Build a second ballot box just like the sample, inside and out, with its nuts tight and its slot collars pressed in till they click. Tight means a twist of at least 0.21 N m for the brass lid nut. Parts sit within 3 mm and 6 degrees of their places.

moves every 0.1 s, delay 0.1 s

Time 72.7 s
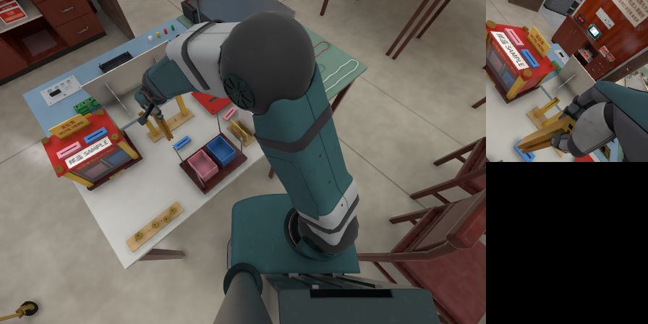C566 R427644356501600503421499561018t516529624i521563625m504562625e505541296 E500566

R512482473499497499500
R507491484
R502498492
R500500497500499500500
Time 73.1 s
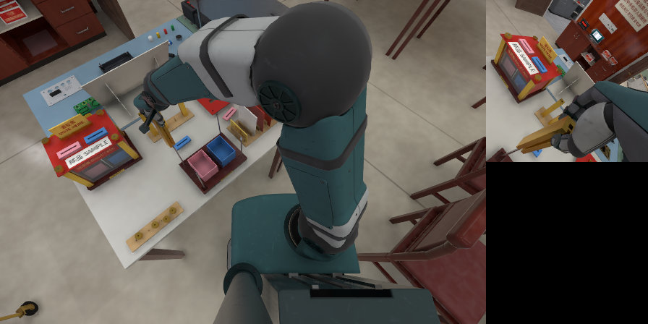C566 R431638346501600502419500558018t515529624i521563625m504562625e514534287 E500566

hold
hold
R500501500500499499500
R499504500501497498500
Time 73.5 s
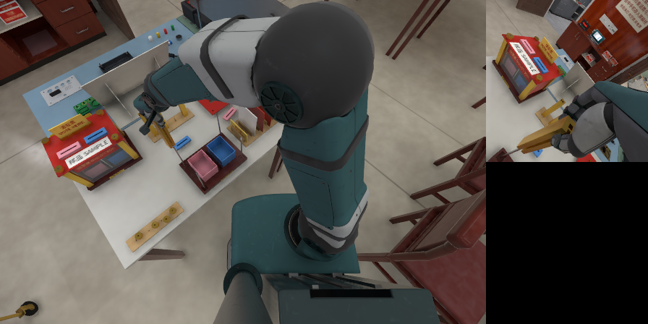C566 R431638346501600503418500558018t515529624i521563625m504562625e514534287 E500566

R498504500501496498500
R499503500501497498500
hold
R500500500
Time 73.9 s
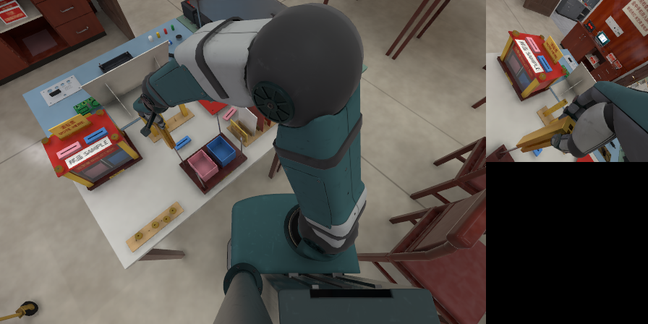C566 R431640346504600504416501554018t515529624i521563625m504562625e512535288 E500566

hold
hold
R501500500
R501502500
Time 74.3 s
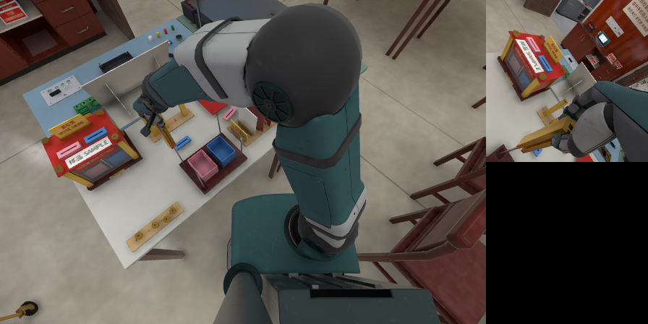C566 R431640346504600504416501554018t515529624i521563625m504562625e512535288 E500566

R500504500
R500505500
R500504499
R500503499
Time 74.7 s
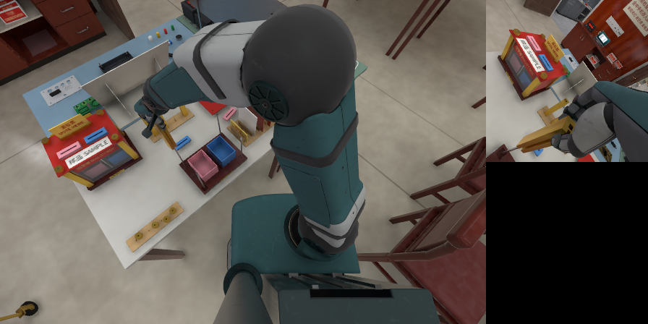C566 R431642346504600504416501554018t515529624i521563625m504562625e511535289 E500566

hold
hold
hold
R501503500
R501508500
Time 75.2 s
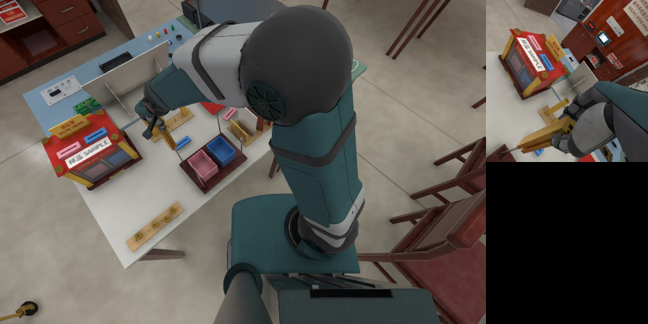C566 R431643346504600504416501554018t515529624i521563625m504562625e510536289 E500566

R500512501
R500515500
R502519499t500517495i500492498m500493497
R501520499499501500500
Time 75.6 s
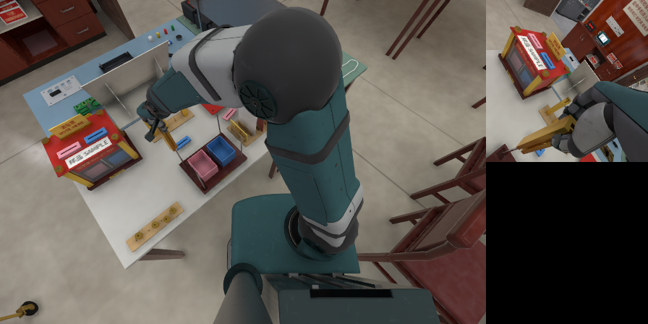C566 R430646346504600504416501554018t515529624i520562624m504562625e508537291 E500566

R501522500498503501500
R502524500498504501500
R502526501497505501500
R502528501497506502500
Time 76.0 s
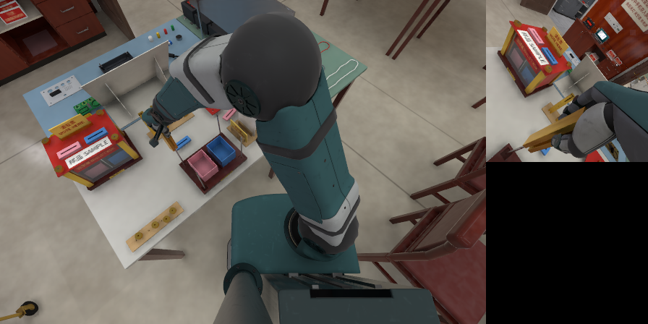C566 R431655346502600502418501558018t515529624i521563625m504562625e504541295 E500566

R501528500497506502500
R500524500497506503500
R501521500497506503500
R501520501497506502500
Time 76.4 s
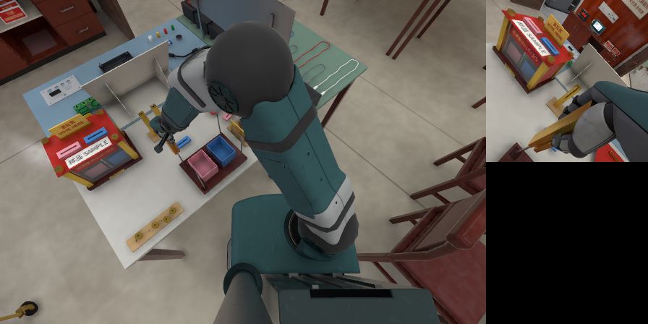C566 R431667346499600497424501565019t514529624i521563625m504562625e499546299 E500566

R501517501498504502500
R501513500499503501500
R501507499
hold
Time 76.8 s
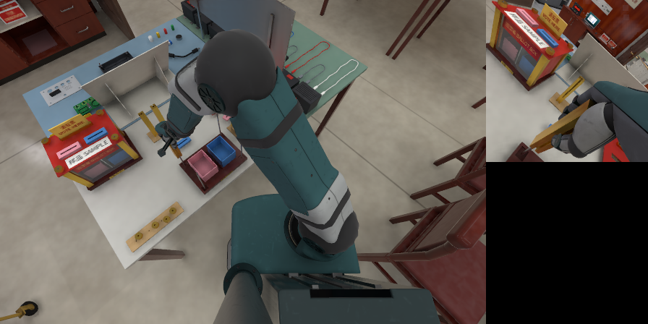C566 R431674346496600494427501569019t514529624i521563625m504562625e496549301 E500566

R500500499500500500500
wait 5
R500499499
hold
hold
R501499499499502501500
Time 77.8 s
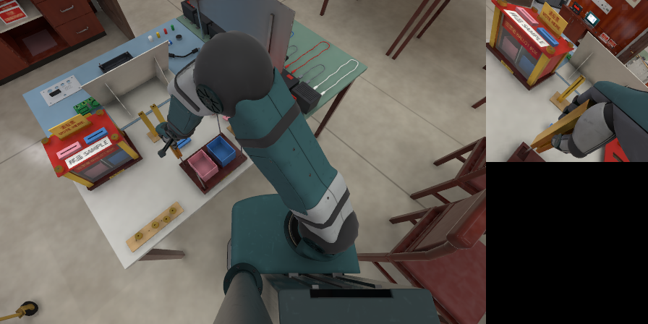C566 R431674346496600494427501569019t514529624i521563625m504562625e496549301 E500566

R501499500498503502500
R501499500499502501500
hold
R500499499
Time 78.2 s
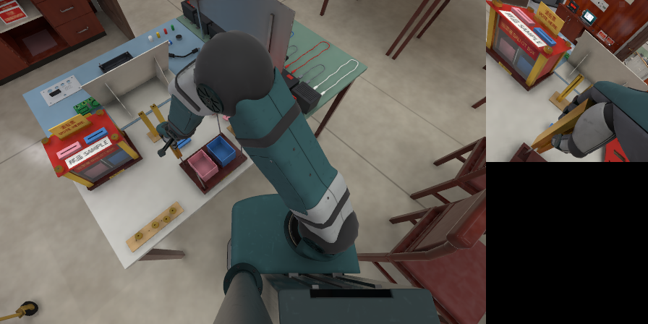C566 R431674346494600493430501571019t514529624i521563625m504562625e496549301 E500566

hold
R500504499
R500527500
R500553500500501500500
R500566500
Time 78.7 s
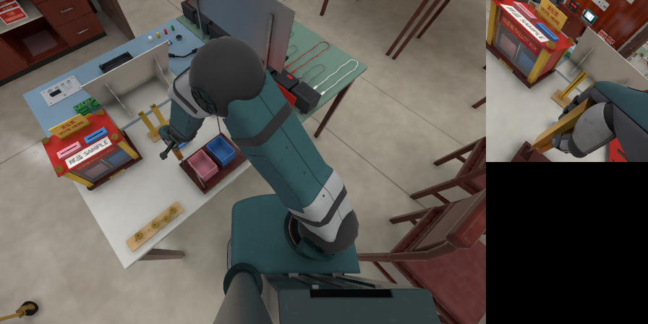C566 R431686346494600492430501571019t514529624i521563625m504563625e491557306 E500566

R501561499
R501533499t502516495i500490497
R503507498500500500500m501494498
R503506498t502519494
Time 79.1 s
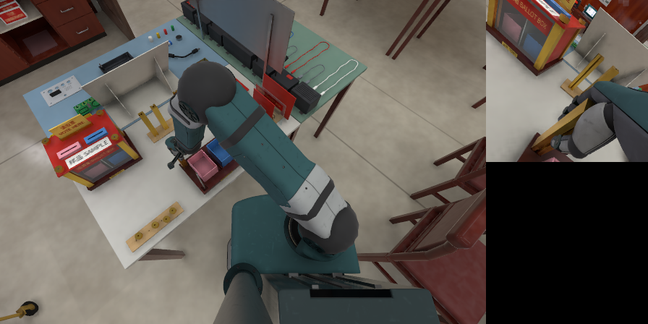C566 R430699347494600492430502571019t514528624i521561625m504561625e484567310 E500566

Rt502518495
hold
hold
R500499500500500500500
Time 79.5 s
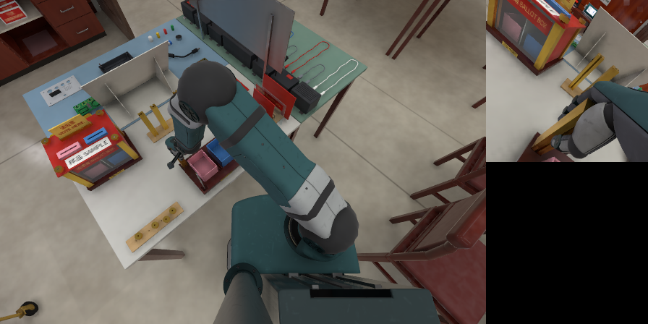C566 R430699346494599492430502572019t514528624i521562625m504562625e485567310 E500566

hold
hold
hold
R500500500500500500500
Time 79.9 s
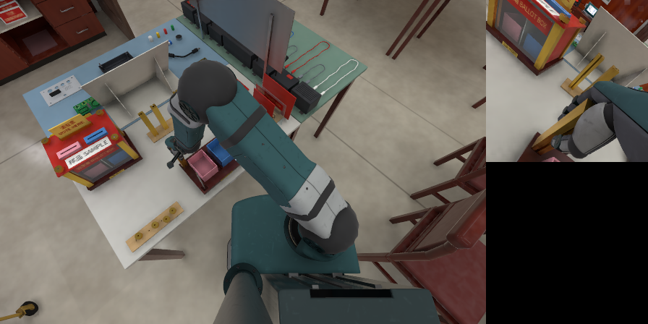C566 R430699346495599491430503572019t514528624i521562625m504562625e485566310 E500566

hold
hold
hold
R500499500
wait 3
R500500500t503514496i499493498m500495498
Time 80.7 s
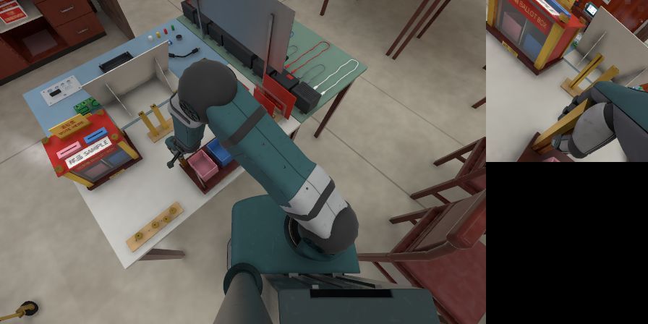C566 R431699346495599491430503572019t514528624i521562625m505562625e485566310 E500566

Rt501505499i500497499m500498499
Rt500499500i500501500m500501500
Rt500497500i500503500m500503500
Rt500496500i500505500m500505500
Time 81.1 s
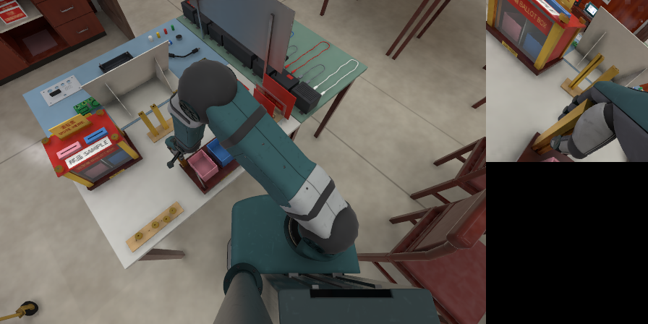C566 R430699347495599491430503572023t514526625i521563625m504563625e485566310 E500566

Rt500491499i500511500m500511500
Rt501493500i500509500
Rt501497500
hold
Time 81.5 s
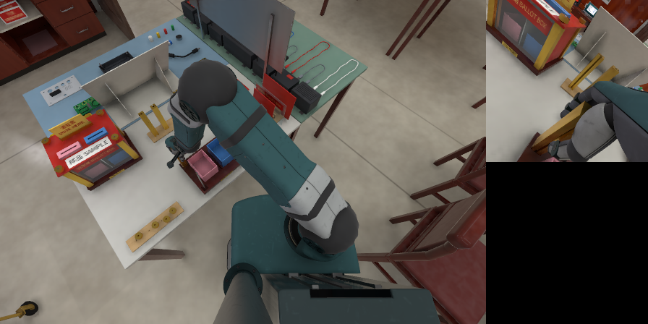C566 R430699347495599491430503572040t515519624i521574625m504574625e485566310 E500566

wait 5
R501501500501500501500
hold
hold
R502498499
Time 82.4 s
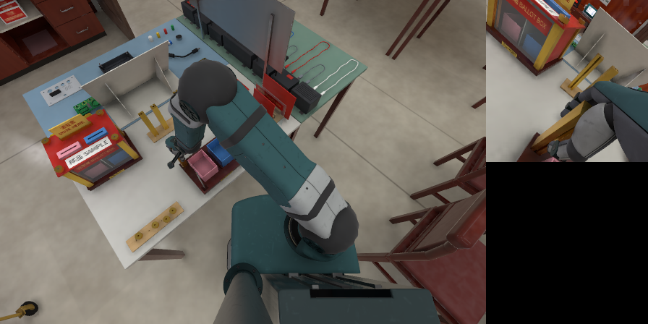C566 R431699347494600492430502572040t515519624i521574625m504574625e485566310 E500566

R503495498501499501500
R502489498
R500483499
R499480499
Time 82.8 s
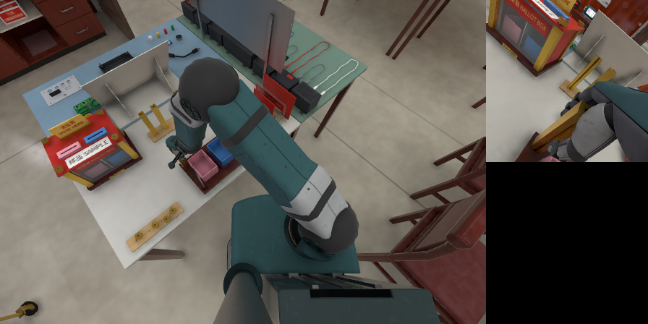C566 R431695346494600493430501571040t515519624i521574625m504574625e487562309 E500566

R500480499
R500483499501500500500
R500486500
R500492500500500500500
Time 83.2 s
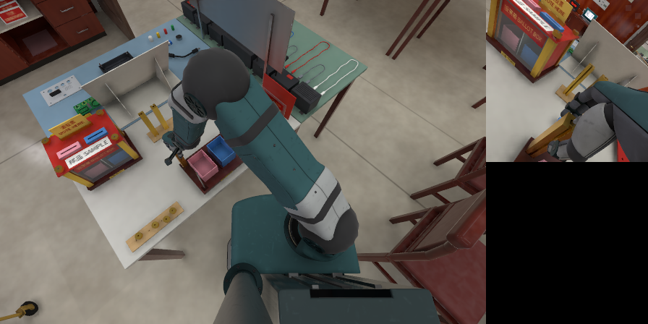C566 R431688346493600493430500571040t515519624i521574625m504574625e490558306 E500566

R500498500500500500500
hold
hold
Rt500506500i500496500m500495500
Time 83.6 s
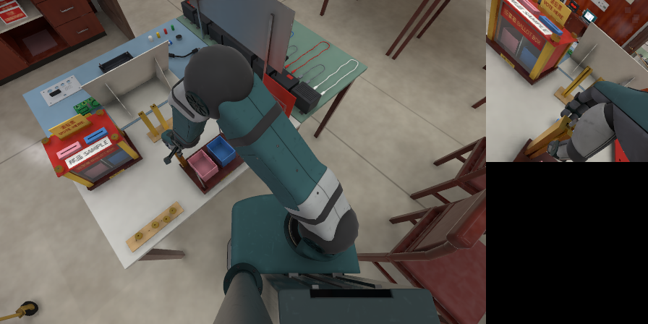C566 R431686346493600493429500571040t515519624i521574625m504574625e491557306 E500566

hold
Rt500505500i500496500m500495500
Rt500504500i500496500m500495500
Rt500504500m500495500
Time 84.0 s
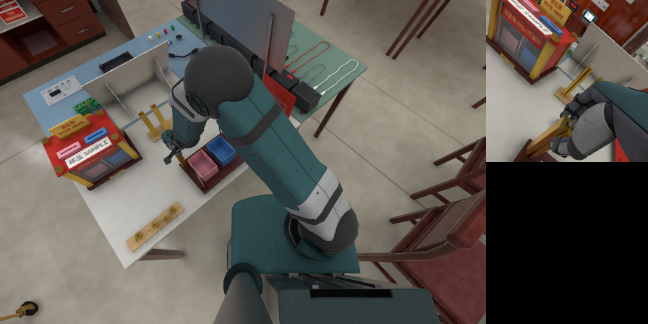C566 R431686346493600493429500571028t515525624i521569625m504568625e491557306 E500566

Rt500504500i500496500m500495500
Rt500504500i500496500m500495500
Rt500504500m499500500
Rt500500499i500501500m500499499
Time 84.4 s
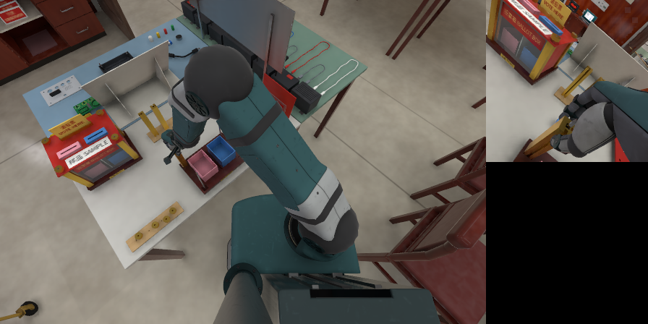C566 R431686346493600493429500571021t515529625i521565625m504564626e491557306 E500566

Rt500507498i500497499m500497499
Rt501513496i500493498m500494498
Rt501517495i499489497m500493498
hold
R500497500
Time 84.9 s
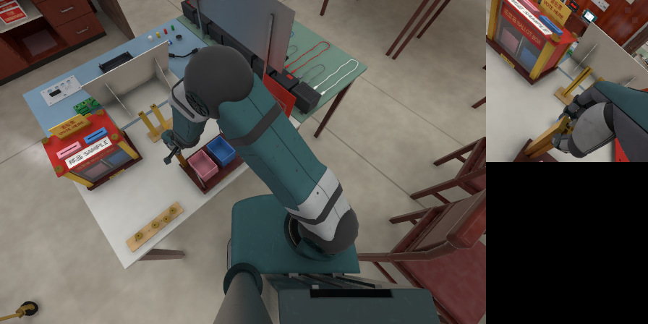C566 R431686346493600493429500571019t515530624i521564625m504563625e491557306 E500566

R500487500
R500476500
R500470500500501501500
R500471500
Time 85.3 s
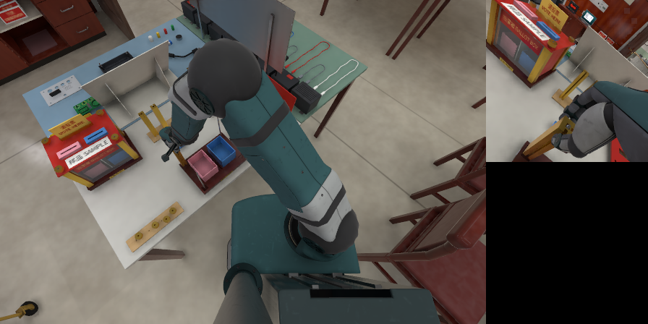C566 R431678346493600493430499571019t515530624i520564625m504563626e494551303 E500566

R500482500
hold
hold
hold
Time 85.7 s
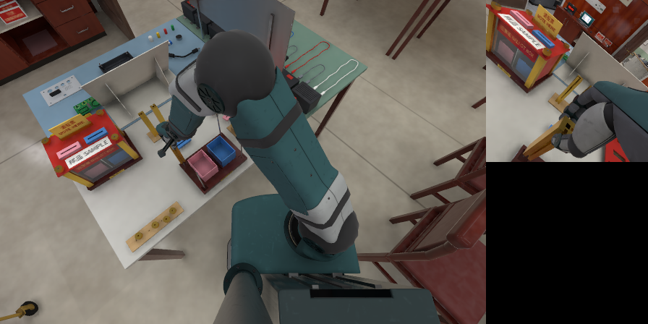C566 R431674346492599493430499571019t515530624i520564625m504563626e497549301 E500566

R501499499501497498500
R501499499503494497500
R501499500502496498500
hold
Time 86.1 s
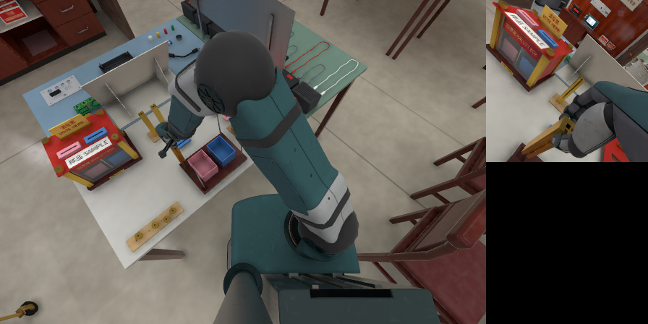C566 R431673346496600496426500568019t515530624i520564625m504563626e497548301 E500566

hold
hold
R500515499
R500531499
R500537500
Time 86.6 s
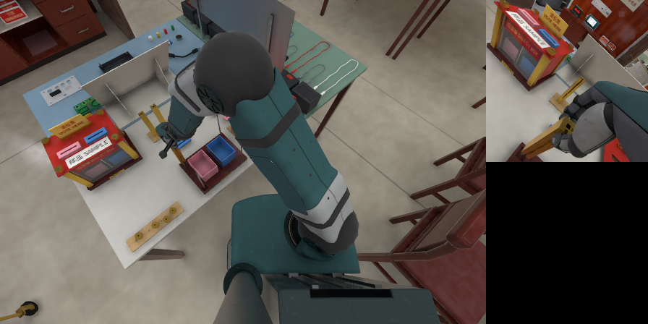C566 R431676346496600496426500568019t515531624i520565625m504564626e495550302 E500566

R501532500
hold
R502500499
R501497500
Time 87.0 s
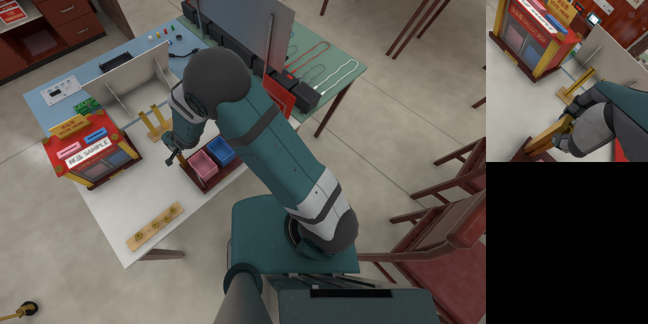C566 R431688346496600496426500568018t515531624i520565625m504564626e490557306 E500566

hold
hold
R500498499
R500499499t500511497i500492498m500494498
Rt500504499i500497499m500498499
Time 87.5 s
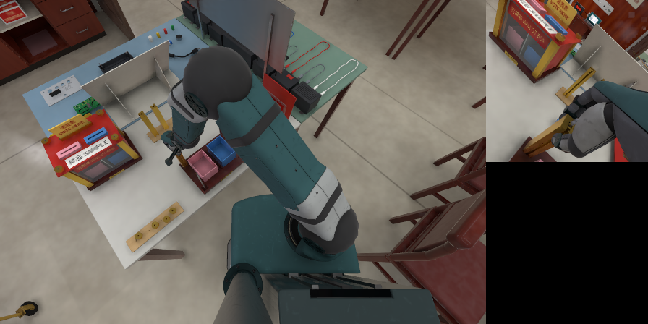C566 R431687346496600496426500568019t515531624i520565625m504564626e490557306 E500566

Rt500499500i500501500m500501500
Rt500497500i500503500m500503500
Rt500495500i500505500m500505500
Rt500486500i500513500m500514499
Rt500489500i500510500m500511499
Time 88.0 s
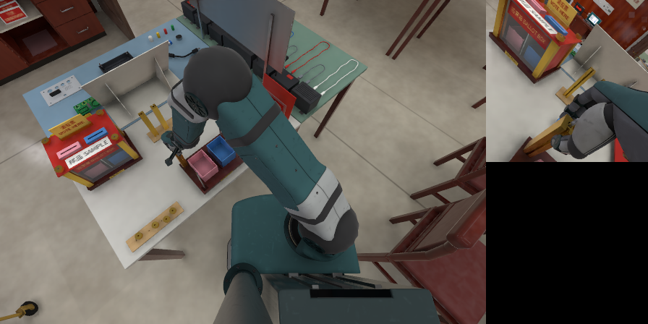C566 R431687346496600496426500568028t515526624i520570625m504569626e490557306 E500566

Ri500505500
Rm501501500
hold
hold
